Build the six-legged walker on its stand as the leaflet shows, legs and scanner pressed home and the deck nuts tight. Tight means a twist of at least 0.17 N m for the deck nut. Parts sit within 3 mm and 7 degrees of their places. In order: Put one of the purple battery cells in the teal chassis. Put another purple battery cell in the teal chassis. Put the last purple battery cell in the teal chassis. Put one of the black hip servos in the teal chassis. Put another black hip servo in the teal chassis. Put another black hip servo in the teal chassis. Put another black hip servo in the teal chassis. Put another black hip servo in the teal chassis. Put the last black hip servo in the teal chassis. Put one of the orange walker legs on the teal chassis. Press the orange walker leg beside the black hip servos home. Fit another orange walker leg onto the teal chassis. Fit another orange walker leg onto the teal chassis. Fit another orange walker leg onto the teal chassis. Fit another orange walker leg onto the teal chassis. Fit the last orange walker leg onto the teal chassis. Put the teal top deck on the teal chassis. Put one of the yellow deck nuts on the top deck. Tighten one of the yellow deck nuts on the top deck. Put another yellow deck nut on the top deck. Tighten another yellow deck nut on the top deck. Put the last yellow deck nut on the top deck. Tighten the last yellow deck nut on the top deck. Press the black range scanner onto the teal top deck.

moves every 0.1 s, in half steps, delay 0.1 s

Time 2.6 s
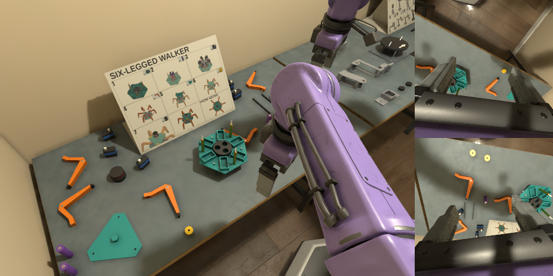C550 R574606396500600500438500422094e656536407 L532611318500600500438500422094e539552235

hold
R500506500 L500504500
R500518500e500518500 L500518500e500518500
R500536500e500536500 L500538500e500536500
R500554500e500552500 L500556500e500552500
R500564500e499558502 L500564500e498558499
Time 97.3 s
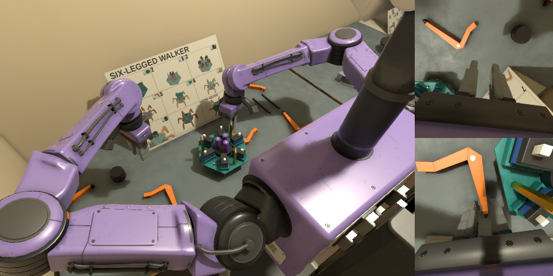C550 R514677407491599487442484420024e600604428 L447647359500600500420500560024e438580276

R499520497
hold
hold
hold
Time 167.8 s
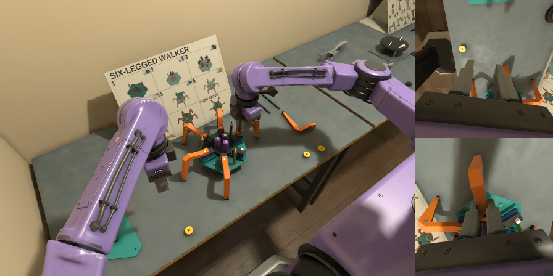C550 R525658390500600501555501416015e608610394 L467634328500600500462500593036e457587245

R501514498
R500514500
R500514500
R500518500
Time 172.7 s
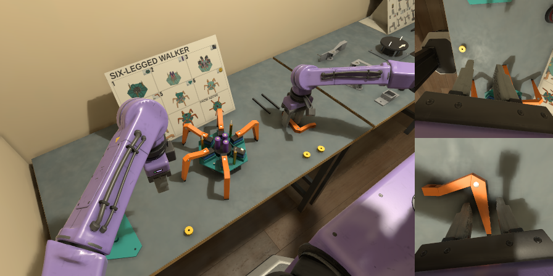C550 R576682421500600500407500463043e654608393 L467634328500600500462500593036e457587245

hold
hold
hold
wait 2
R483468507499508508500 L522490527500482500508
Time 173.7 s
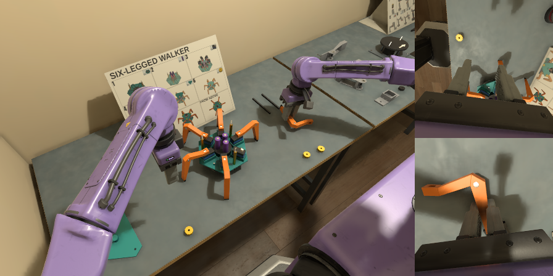C550 R570673422490599498404489473015e653606393 L473632335500600500447500585044e458581253

R366416544457568568500e472516507 L603458621500418500500e560426631
R363416541448566569500e463520510 L605456624502418501500e576428628
R363416534441562566500e456524510 L605456624502418501500e591436626
R366412514435558564500e459528507 L605456624502418501500e603446621
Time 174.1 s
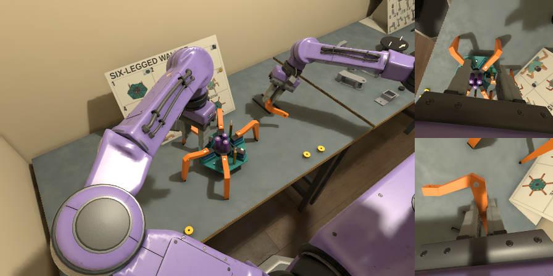C550 R548659429450586486414453518015e648607395 L490624356500600499414500551044e468568276

R371408488429552564500e469532504 L603456623502418501500e614460615
R386408449423544562500e492538497 L597458615502424501500e616476605
R406414418419538561500e512548491 L589462603504430499500e612492592
R430422392416528557500e528558487 L571468582504444499500e594500571
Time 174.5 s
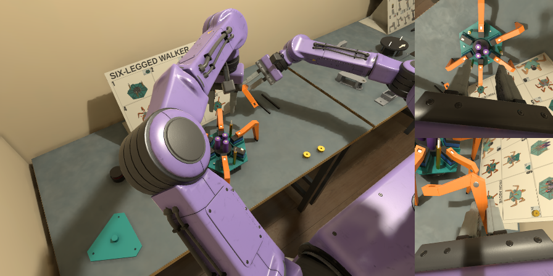C550 R525643429418553479447443563015e642612396 L508617377499600498400500505044e487560297

R450430383417520554500e530570481 L553476561504460499500e571508552
R466446397431512546500 L529486533503478499500
R477460420448506534500 L512494515
R487478453469502521500
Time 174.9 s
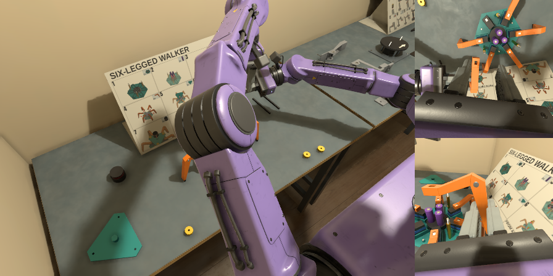C550 R515631410404513476473468591015e646622393 L519612389500600499402500478044e501561307

R493490476483500511500
L500500500
hold
hold
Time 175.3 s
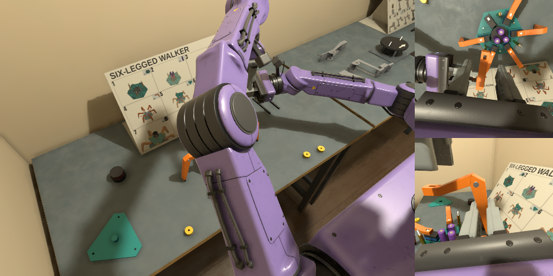C550 R513628405403500476477479595015e646628391 L519612390500600500403500477044e501561308

L497520501500498500500
L497540501
L499552502
L499546502
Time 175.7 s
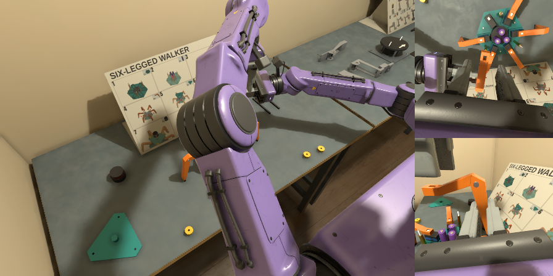C550 R513628405403500476477479595015e646628391 L519615390500600500403500476044e501561308

L500530500
hold
hold
L500498500500500500463
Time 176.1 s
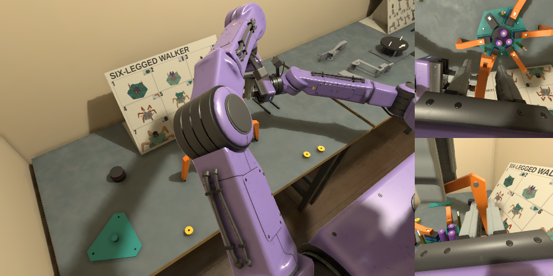C550 R513628405403500476476479595015e646628391 L519621390500600500403500476044e500563308

hold
hold
hold
hold
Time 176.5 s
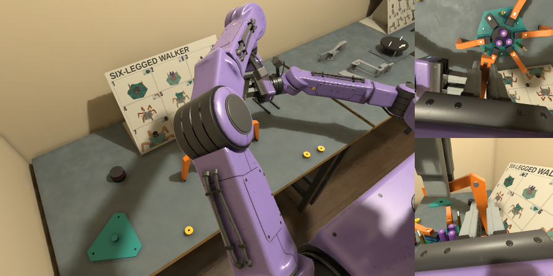C550 R513628405403500476477479595015e646628391 L519621390500600500403500476015e500563309

hold
R500500500500500500521
hold
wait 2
R516502502507500498514
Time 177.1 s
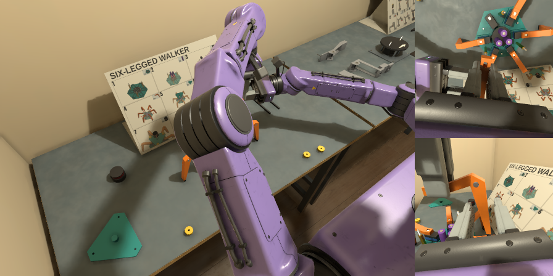C550 R513628405403500476477479595036e646628391 L519621390500600500403500476015e500563309

R544506507516500497500
R568516511538498494500
R577524510565494489500
R572532506590488485500
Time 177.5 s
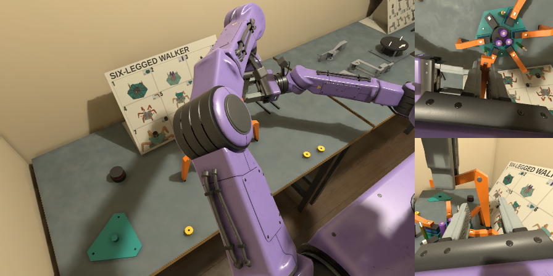C550 R519629406403504476476471593050e652626390 L518621390500600500403500476015e500563309

R568538505602482483500e549464488
R567542502604476482500
R567544502602472481500
R568544501598466481500
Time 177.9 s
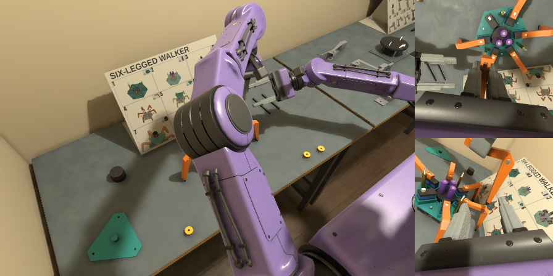C550 R532635407407526476465429561050e661620388 L519621390500600500403500476015e500563309

R566544498596460481500
R568544494594454480500
R565544489590448479500
R565544485586442477500 L511492500500506500500
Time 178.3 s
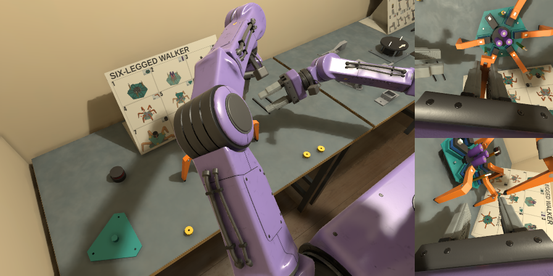C550 R543643406416550479448414502050e667615386 L519621390500600500403500476015e500563309

R564544480583438476500 L530478500500518500500
R564544476579432475500e517498489 L552480502500542500500
R562544469574428475500 L570498501500570500500e513514517
R559542466571424474500 L581524499500592500500e508528524
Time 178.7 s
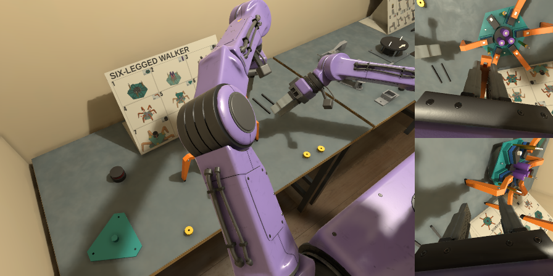C550 R555651403431571483448436443050e671612383 L522619390500600500401500486015e501562309

R556542462565422472500 L583540500500602500500e506534525
R553540459561418471500 L579548494500604500500e502536524
R552538455556414469500 L570556487501604498500e493538521
R551538452549410469500 L548564472501604498500e471540511
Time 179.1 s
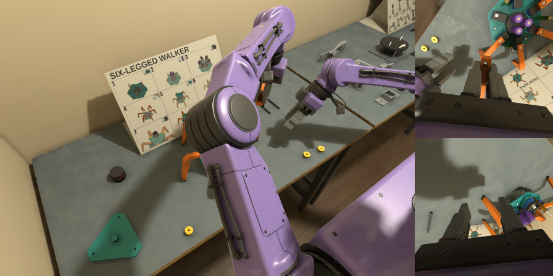C550 R565658397451586488478475406050e673612382 L537624390500600499409500542015e503567314

R550536450544408467500 L518568460501604498500e448540497
R548536449538406465500 L486566450501604498500e429542485
R546536446532404463500 L461558444500606500500e416548474
R545532450524406462500 L448552443500606500500e413552469
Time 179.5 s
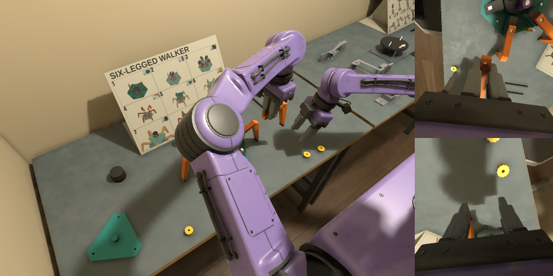C550 R574665389474596494529502404050e672613383 L542636384500600500452500588015e496574314

R542530453517412464500 L441550445500606500500e416558466
R534522465512432472500 L441554450500600500500e422562462
R521514478506460483500 L445560453500594500500e432566463
L456560461500574500500e451560472
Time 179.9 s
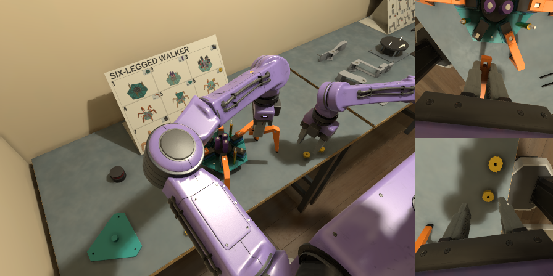C550 R581670382496600499574502433050e667615386 L532645375500600501514499599015e481584309

L473558474499544502500e470546483
L488544487
R500500500
L498508499500500500500
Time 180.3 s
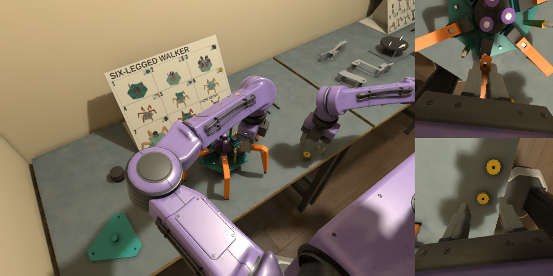C550 R582671380500600500579500438050e666616386 L526655369500600500545500589015e474593305

L500500500
hold
hold
L500500500
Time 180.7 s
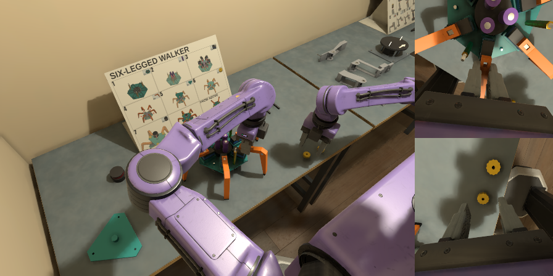C550 R582671380500600500578500438050e666616386 L526656369499600500545500589015e474593304

L497500501
L497504501
L497508501
L500512500
L500514500
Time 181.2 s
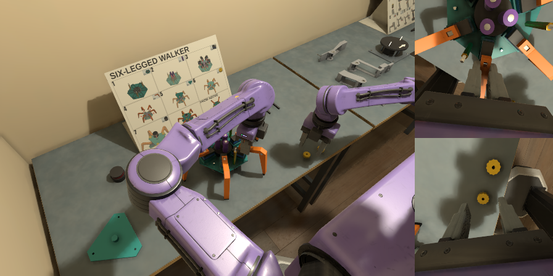C550 R582671380500600500578500438050e666616386 L526657370499600500545500589015e474594305

L500514500
L498514499
L498514499
L500514500
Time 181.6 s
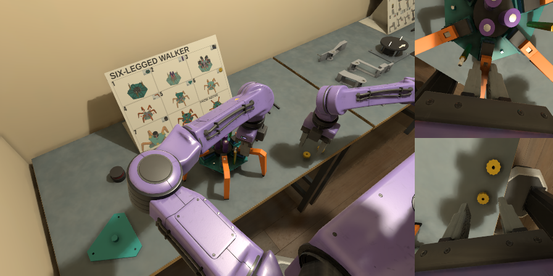C550 R582671380500600500578500438050e666616386 L526659370499600500545500589015e474595305

L500516500
L500520500
L500524500
L498530499
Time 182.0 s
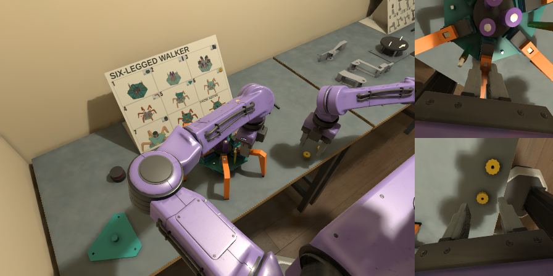C550 R582670380500600500578501438050e666616386 L526660370499600501545499589015e474595305

L499502504500500500500
L499502502498500499500
hold
hold
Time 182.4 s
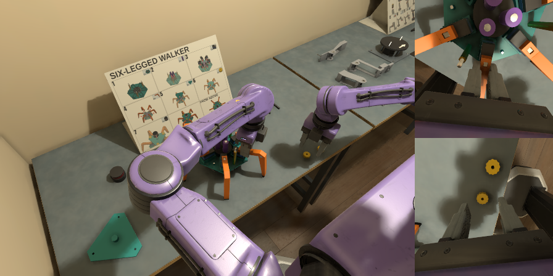C550 R582671380500600500578500438050e666616386 L526660370499600501545500589015e474595305

L498500499
hold
L498500499500500500511
hold
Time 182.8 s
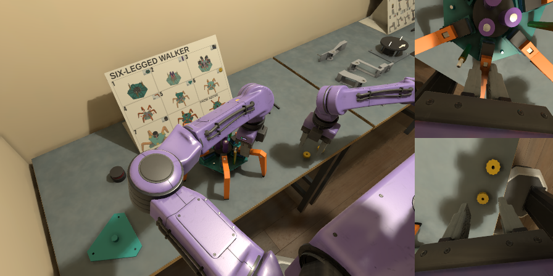C550 R582671380500600500578500438050e666616386 L526660370499600501545500589015e474595305

hold
hold
hold
L502476501
L502442501
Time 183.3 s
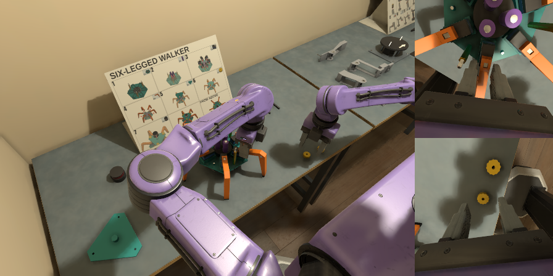C550 R582671380500600500578500438050e666616386 L526660370499600501545500589026e474595305

L491402495500498500500e498450482
L476376483500496500518e490438467
L444390461500486500500e470446441
L409426440500474500500e450462412
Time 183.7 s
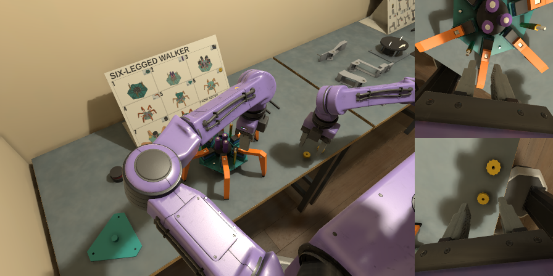C550 R582671380500600500578500438050e666616386 L524646369499600501544500590044e473587302

L381480424498462499500e436490393
L371520416498458499500e434514381
L367546415498456499500e441530379
L369554415498456499500e450540378
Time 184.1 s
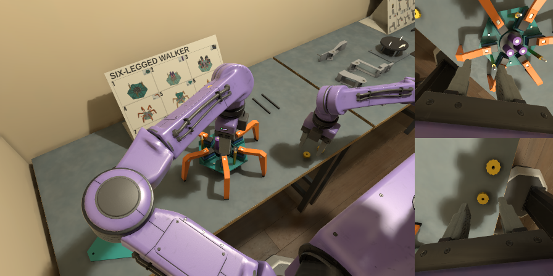C550 R582671380500600500578500438050e666615386 L507638358500600501527499596044e464584285

L369556415498454499500
L369558414498456499500
L369558414497456501500
L369558414497456501500e492546391
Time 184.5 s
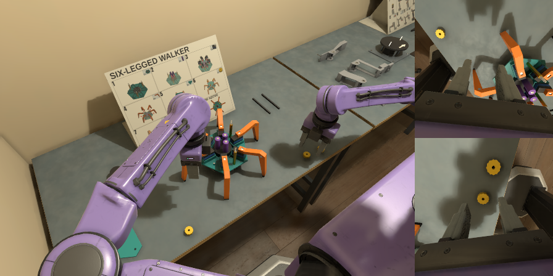C550 R582671380500600500578500438050e666615386 L484648344500600501501499600044e456590264

L371558416497456501500
L369558415498454499500
L369558415500454500500
L369558415499456502500
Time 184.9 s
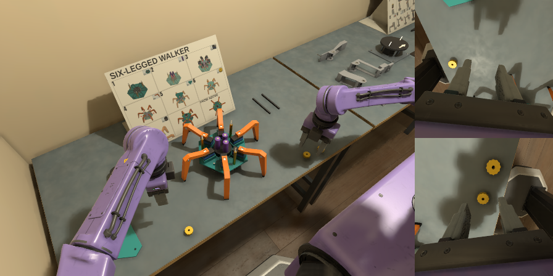C550 R582671380500600500578500438050e666616386 L461657329500600501475500597044e455598245

L376556418499458502500
L385550423497462501500
L405540439497468501500
L429530454497476501500
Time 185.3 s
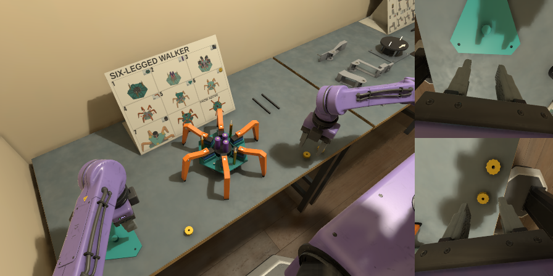C550 R582671380500600500578500438050e666616386 L440667315501600501451500587044e457602234

L457518472499484502500
L479510486
hold
hold
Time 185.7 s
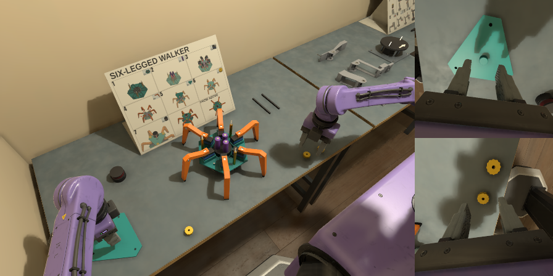C550 R582671380500600500578500438050e666616386 L430671309500600500441500581044e458603231

hold
L500520500
L502538501
L503548499
L500542500
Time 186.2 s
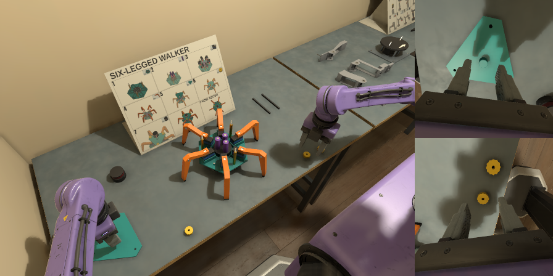C550 R582671380500600500578500438050e666616386 L430674309500600500441500581044e458604232

L500530500
L501518498
L500508500
hold
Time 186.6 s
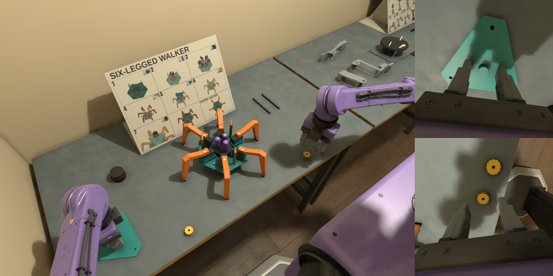C550 R582671380500600500578500438050e666616386 L430680309500600500441500581044e458604233

hold
L500500500500502500464
hold
hold
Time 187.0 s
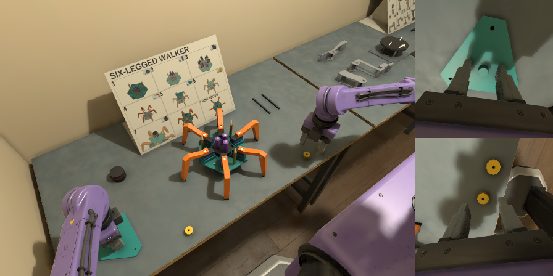C550 R582671380500600500578500438050e666616386 L430680309500600500441500581039e458604233

hold
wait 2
L500462500
L503422503
L512378513500502500500
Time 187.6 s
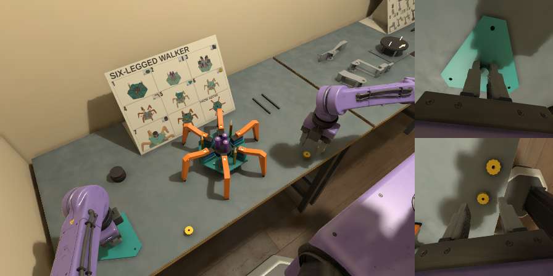C550 R582671380500600500578500438050e666616386 L430680309500600500442500581017e458604233

L531360526500506500500
L558366552500514500500e491478526
L583388576498520499500
L608424597498526499500
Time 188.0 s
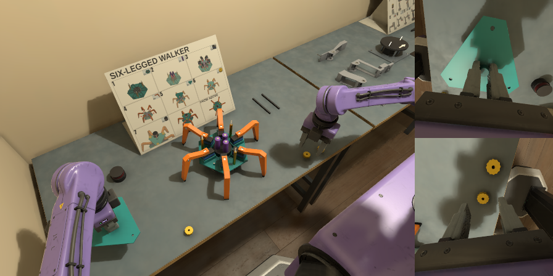C550 R582671380500600500578500438050e666615386 L434657313499600501444499583017e458601232

L620452610498528499500
L627470615500528500500
L629476616501528498500
L629480616501528498500e504466622
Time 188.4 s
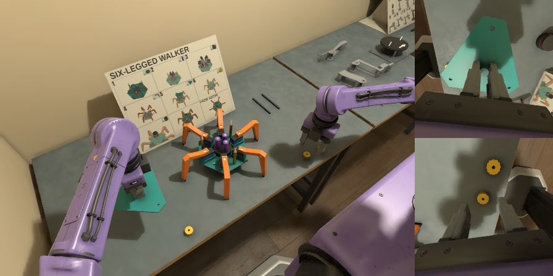C550 R582671380500600500578500438050e666615386 L454647331499600499458500591017e455595247

L629480616501526498500e514472630
L629480616503526499500e525474634
L631480616503528499500e537474634
L631482616503528499500e549480636
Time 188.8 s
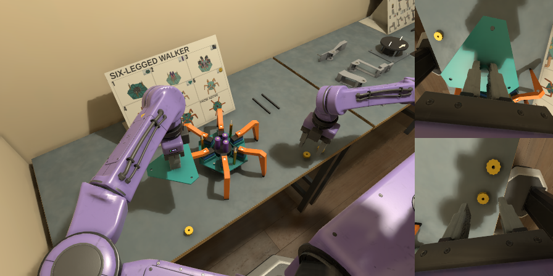C550 R582671380500600500578500438050e666616386 L476643351500600499473501596017e457589269

L630486614503528499500e561484634
L619496608503524499500e567494623
L605508594503520499500e566504606
L573526564e547516572
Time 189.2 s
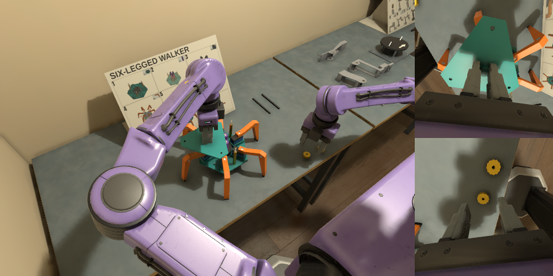C550 R582671380500600500578500438050e666615386 L498641370500600499489501599017e467585293

L540534536502506501500
L514528514
hold
hold
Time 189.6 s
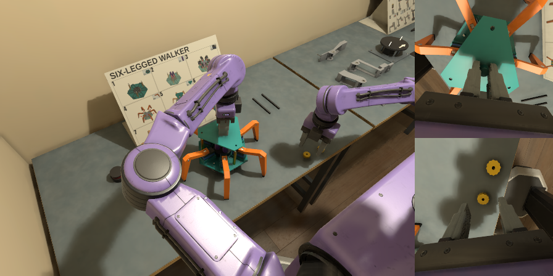C550 R582671380500600500578500438050e666616386 L508645379500600500495500600017e474588302

hold
hold
hold
hold
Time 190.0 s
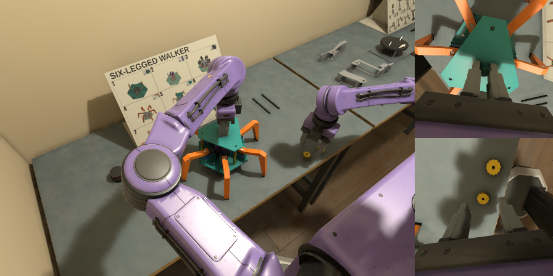C550 R582671380500600500578500438050e666616386 L508646379500600500495500600017e474588303

L500504500
L500508500
L500512500
L500514500
L501514498
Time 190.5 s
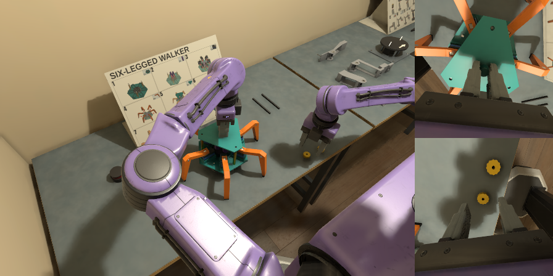C550 R582671380500600500578500438050e666616386 L508647379499600500495500600017e473588303

L501514498
L500514500
L500514500
L500514500
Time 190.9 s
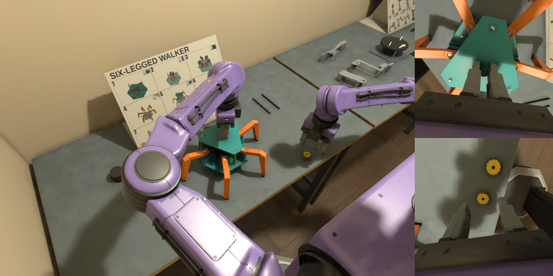C550 R582671380500600500578500438050e666616386 L508650379500600500495500600017e473589303

L500512500
L500512500
L500512500
L500516500
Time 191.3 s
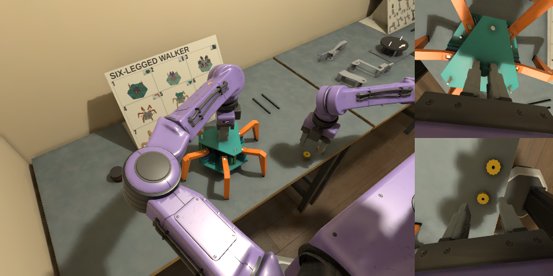C550 R582671380500600500578500438050e666616386 L508652379500600500495500600017e473590303

L500522500
L499500502
L500500500
hold
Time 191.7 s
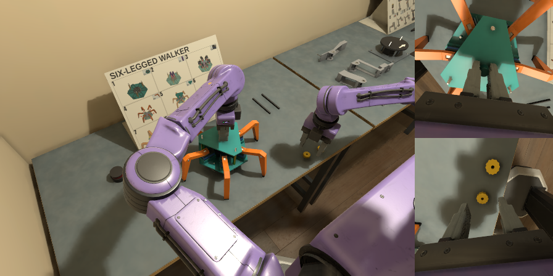C550 R582671380500600500578500438050e666616386 L508652379500600500495500600017e473590303

hold
hold
hold
R499522502500492500500 L500500500500502500510
